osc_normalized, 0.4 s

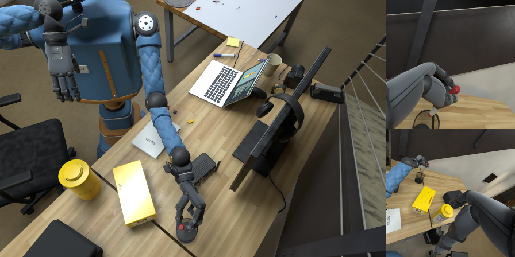R 367 11 442, 0 0 -100, 100 0 0, 96, tips 17 -13 122, 29 106 124, 6 107 125, -18 107 121. L 817 320 241, 78 -46 -42, -56 -82 -15, 12, tips 16 -31 124, 25 -59 125, 6 -59 124, -14 -43 56. Camera 948 286 1083, -50 12 -86, 14 99 5

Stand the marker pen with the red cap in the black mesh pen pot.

[-0.007, 0.000, -0.030, 0.000, 0.000, 0.000, -1.00, 0.000, 0.000, 0.000, 0.000, 0.000, 0.000, 0.000, 0.000, 0.000, 0.000, 0.000, 0.000, 0.000, 0.001, -0.026, 0.000, 0.000, 0.000, 1.00, 0.000, 0.000, 0.000, 0.000, 0.000, 0.000, 0.000, 0.000, 0.000, 0.000, 0.000, 0.000]
